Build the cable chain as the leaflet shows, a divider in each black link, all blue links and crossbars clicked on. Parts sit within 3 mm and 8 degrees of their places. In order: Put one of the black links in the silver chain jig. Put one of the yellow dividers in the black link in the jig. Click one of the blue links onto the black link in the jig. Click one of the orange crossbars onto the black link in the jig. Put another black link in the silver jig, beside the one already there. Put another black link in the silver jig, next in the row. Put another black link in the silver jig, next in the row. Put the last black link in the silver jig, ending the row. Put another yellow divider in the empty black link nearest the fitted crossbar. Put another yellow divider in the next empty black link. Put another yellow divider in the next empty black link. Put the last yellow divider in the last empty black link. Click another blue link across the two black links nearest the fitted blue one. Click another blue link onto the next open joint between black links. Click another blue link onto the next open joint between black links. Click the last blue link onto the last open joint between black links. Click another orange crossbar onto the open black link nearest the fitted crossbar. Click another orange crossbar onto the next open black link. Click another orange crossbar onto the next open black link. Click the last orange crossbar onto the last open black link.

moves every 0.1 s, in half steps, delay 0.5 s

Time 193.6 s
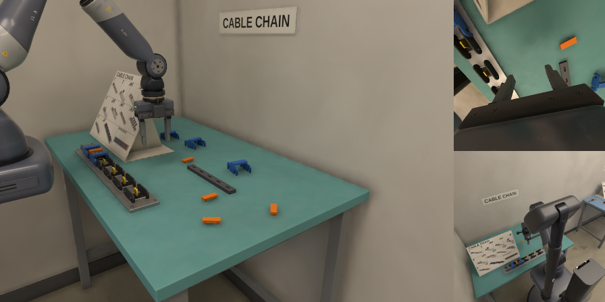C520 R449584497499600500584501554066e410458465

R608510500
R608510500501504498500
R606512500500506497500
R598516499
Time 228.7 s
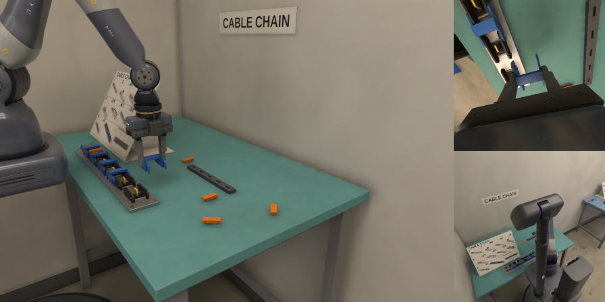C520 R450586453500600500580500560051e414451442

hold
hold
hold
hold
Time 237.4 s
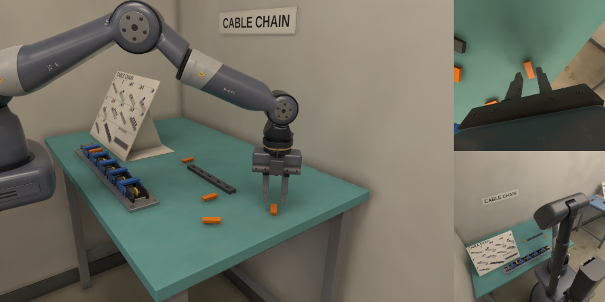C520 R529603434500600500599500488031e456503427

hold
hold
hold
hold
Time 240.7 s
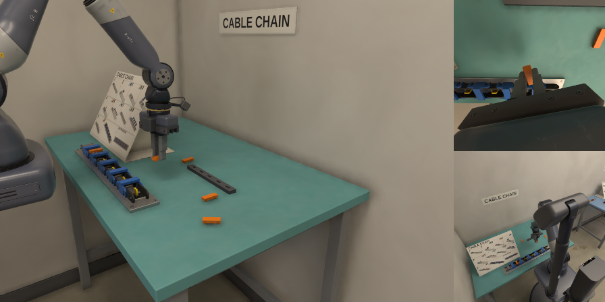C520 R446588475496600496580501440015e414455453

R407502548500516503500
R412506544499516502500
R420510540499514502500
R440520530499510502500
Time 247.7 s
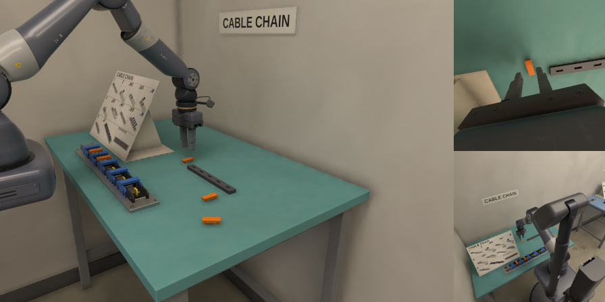C520 R466595517500600500570500429031e423477474

hold
R498514496
R496532495500498500500
R496544495
R500542497
R500530497
R500512497
hold
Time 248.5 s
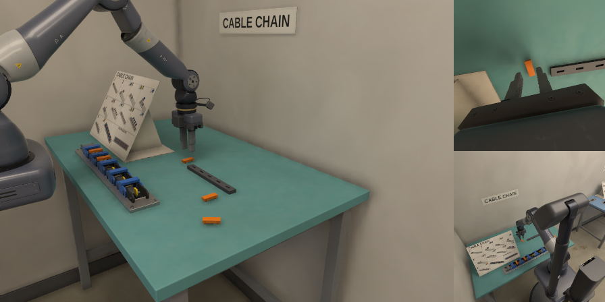C520 R465599516500600500570500429031e424479475

R498500499
R498498499500500500469
hold
hold
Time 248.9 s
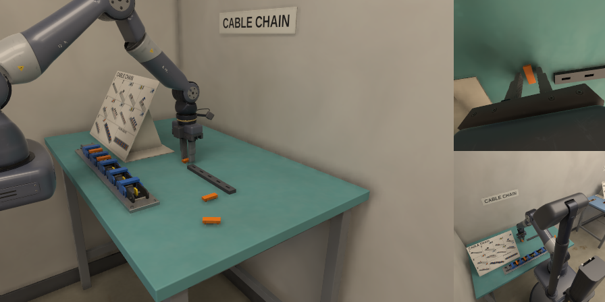C520 R465606516500600500571500429031e426483477

hold
hold
hold
hold
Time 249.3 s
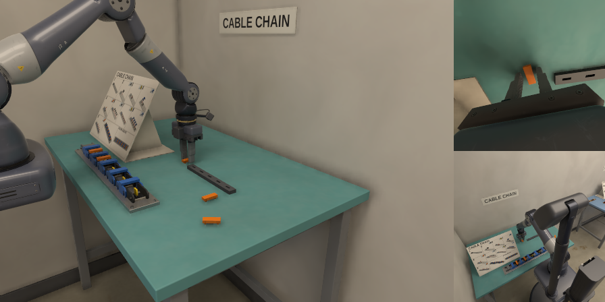C520 R465606516500600500571500429021e426483477

R500488497
R500474497
R500458497
R497450498
R487442490500502500500
R473442480499504502500
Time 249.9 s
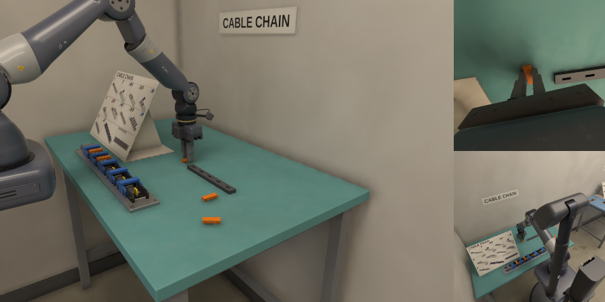C520 R465605516500600500571500429015e426482476

R449456464498504503500
R430472450498504503500
R419486442498506503500
R414494438496506505500
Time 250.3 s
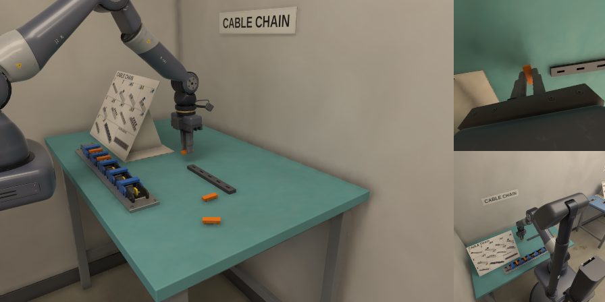C520 R464595515500600500570500429015e422475473

R411498439496506505500
R413500440496506505500
R414500438496506505500
R417500441498506503500
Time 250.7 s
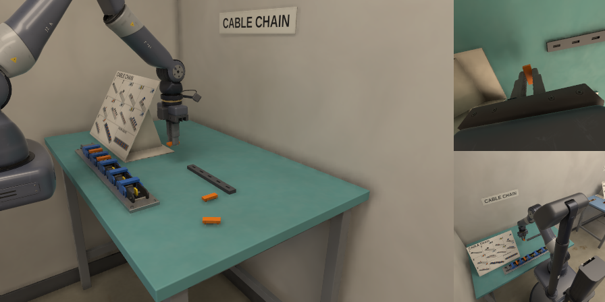C520 R450588506498600498567500426015e414464467

R420506443498504503500
R427512448498504503500
R446520462498504503500
R468526476
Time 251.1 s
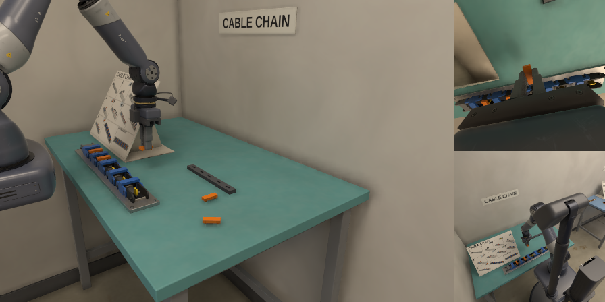C520 R431588492495600496564500423015e406456462

R487524488499502502500
R495516496
R498510499
R500506500
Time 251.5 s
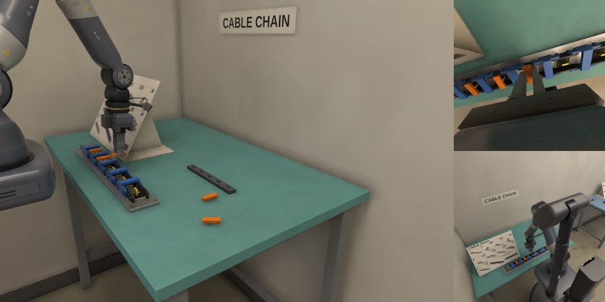C520 R415591481493600494561500421015e401453461

hold
hold
hold
hold
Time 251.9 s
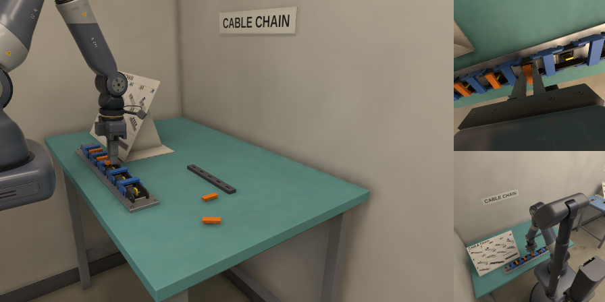C520 R414595480493600494561499420015e403455464

hold
R501502496
R501506496
R500508497
R500508497
R503506500
R505502504503500500500
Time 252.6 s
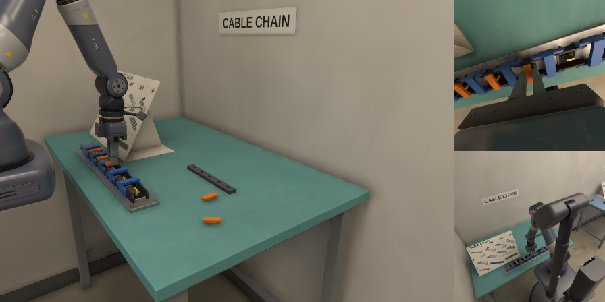C520 R414595480493600494561499420015e404456464

R503502502508500493500
R503506500512500484500
R501506498
R498508499504500495500
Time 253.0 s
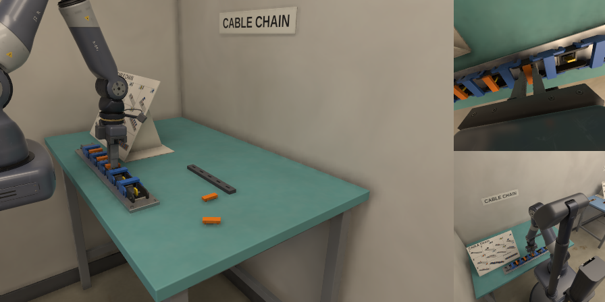C520 R414597480493600494561500420015e405457465

R498514499
R500518497
hold
hold
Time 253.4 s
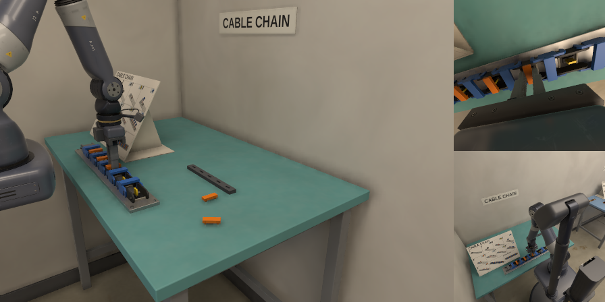C520 R414597480500600500561500420015e404456465

R500508497
R500502497
R500496497
R500492497
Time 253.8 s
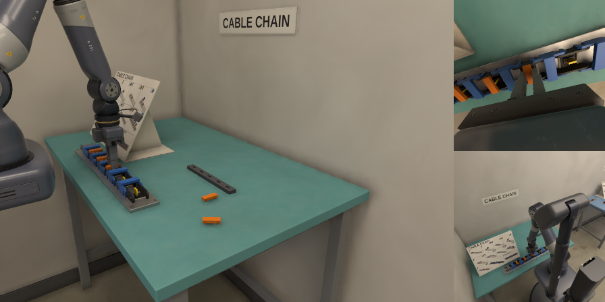C520 R414598480500600500561500420015e404456465

hold
hold
R500498497
R500500497500500500516
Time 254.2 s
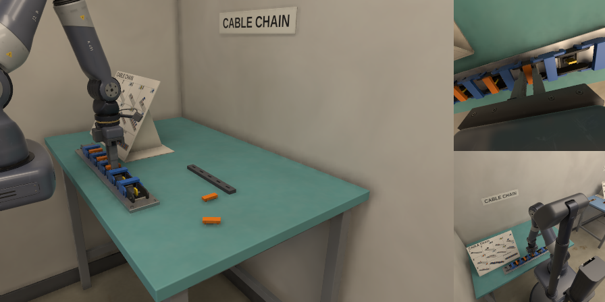C520 R414597480500600500561500420015e403456465

hold
R500500500
hold
hold
R500490497
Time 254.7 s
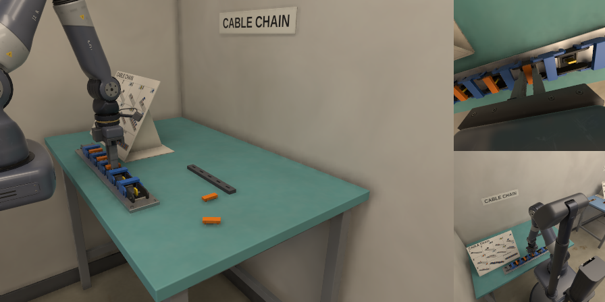C520 R414597480500600500561500420015e403456465

R502476497
R514466491
R533462482
R560472473
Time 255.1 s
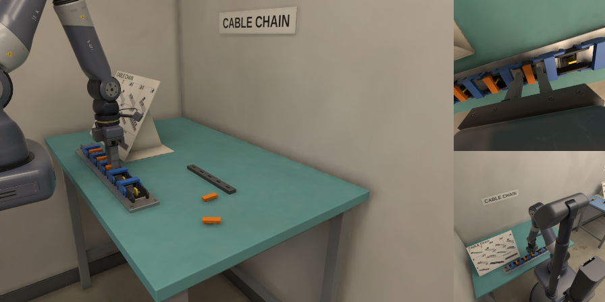C520 R414597480500600500561500420031e403456465

R585482463
R597492457
R601498455
R602500454
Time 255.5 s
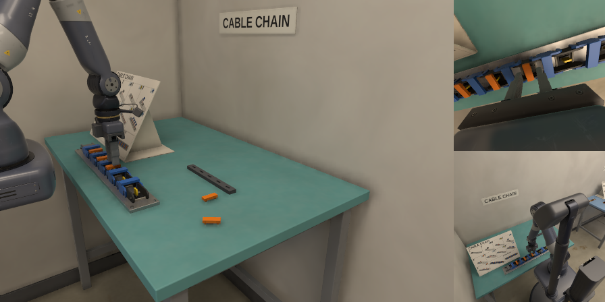C520 R417592479500600500561500421031e401451458

R601500455
R602500454
R602500454
R601500455
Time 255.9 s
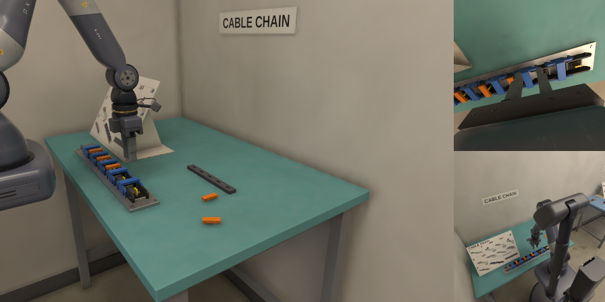C520 R435589471500600501561501420031e410452450

R600500457
R598502456
R591508458
R570518470
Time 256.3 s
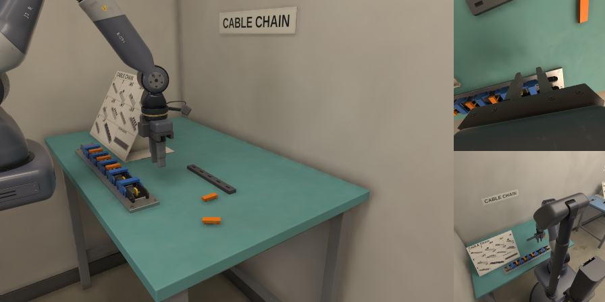C520 R458589461500600501561501420031e421457443

R546524479
R523522490
R505516496
R498510499
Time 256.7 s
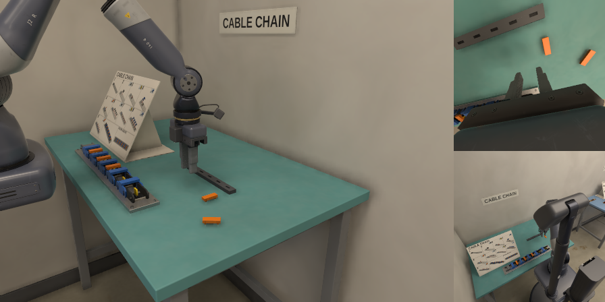C520 R480589452500600500561501421031e432464437

R497504500
hold
hold
hold
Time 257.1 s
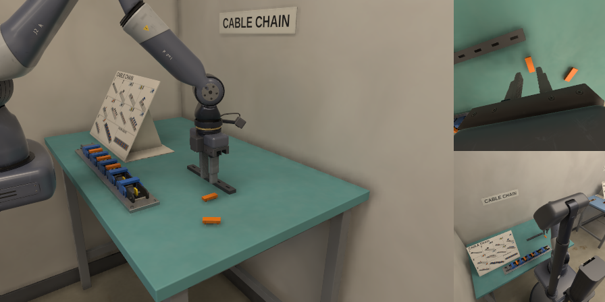C520 R489594448500600500561500421031e437469436

hold
hold
R501516498
R501534498
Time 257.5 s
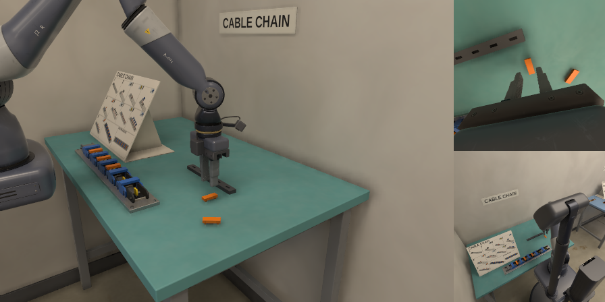C520 R489595449500600500561500421031e437470436

R500544497
R498544499500498500500
R498532499
R500514500500500500500
R498502499
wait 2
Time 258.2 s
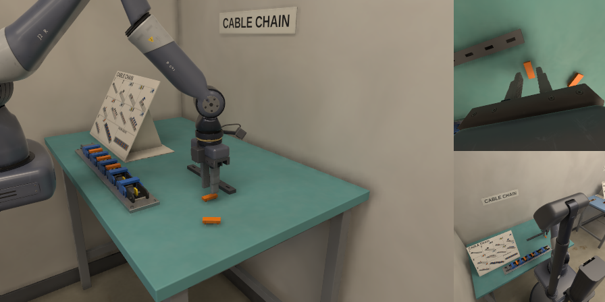C520 R489603448500600500561500421031e442475437

R500498500500500500469
hold
hold
R498500499
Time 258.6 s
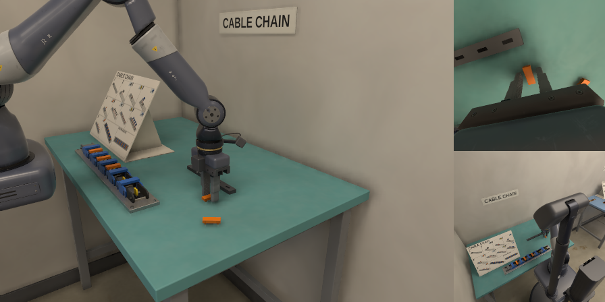C520 R489606448500600500561500421031e443477437

hold
hold
R498498499
R498488499
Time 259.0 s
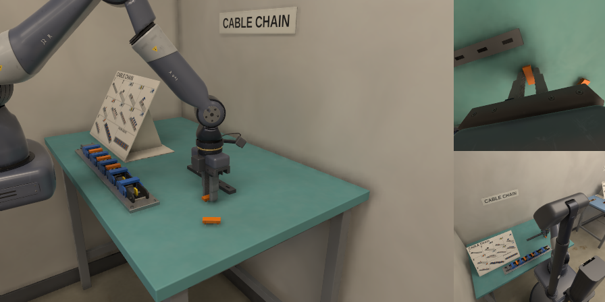C520 R489606448500600500561500421016e443477437

R498476499
R497460500
R497448500
R483442502
R465442506499500502500
R439454514498500503500
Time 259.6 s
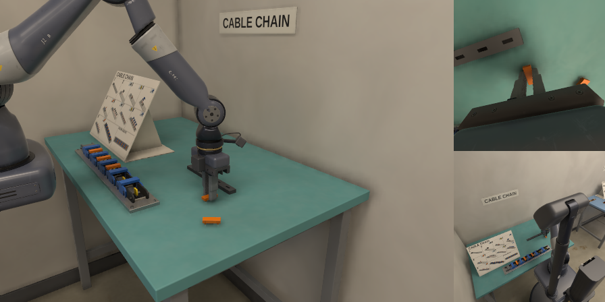C520 R489604448500600500561500421015e441475437

R417472521498500503500
R403486523498500503500
R398494523498500503500
R398500523496500505500
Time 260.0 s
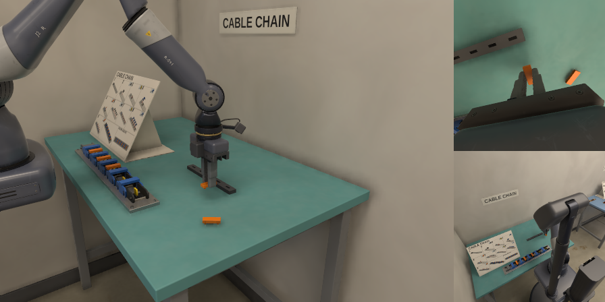C520 R486593449500600500561500421015e434466436

R398500523498500506500
R398500523499500504500
R398500523499500504500
R400506523496500505500
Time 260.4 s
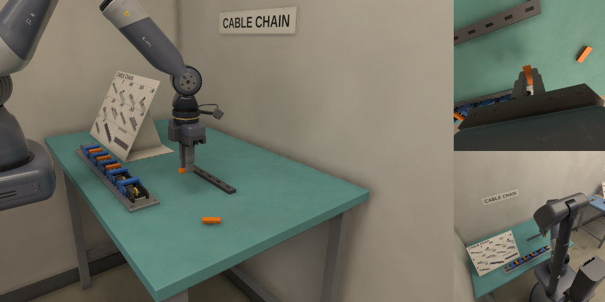C520 R468588453498600498561500421015e423458440

R413512520
R436520515500502503500
R461526508500502503500
R483524502
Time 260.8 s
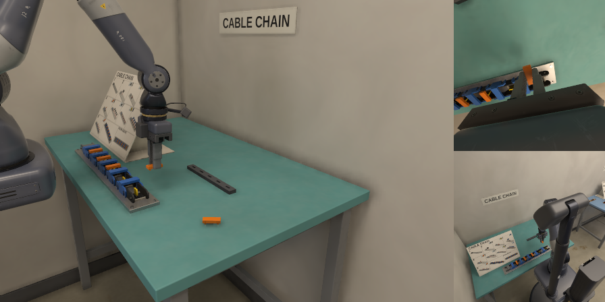C520 R445588458495600496561500421015e414452445

R496518499
R500510500
R501506498
R501502498
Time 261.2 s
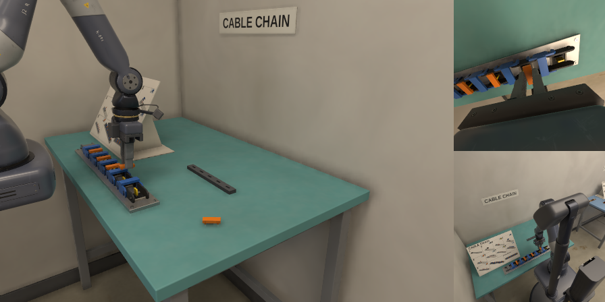C520 R429591462493600494560500420015e411453451

hold
hold
hold
hold
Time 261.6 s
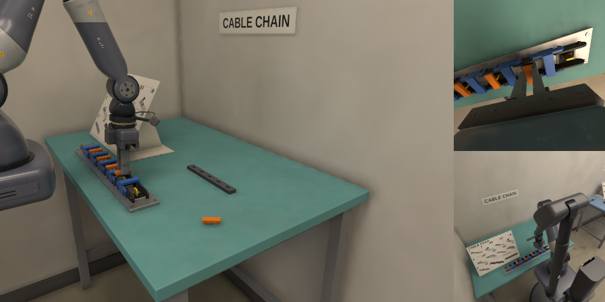C520 R427595463493600494560500420015e414455452

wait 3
R498502499
R498506499500498500500
R498508499
R500508500
R502506501
R505502504501500498500
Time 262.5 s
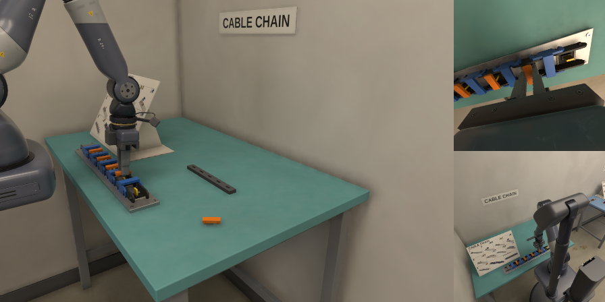C520 R427595462493600494560500420015e414455452

R503502502506500492500
R500504500511500486500
R500506500510500487500
R500508497
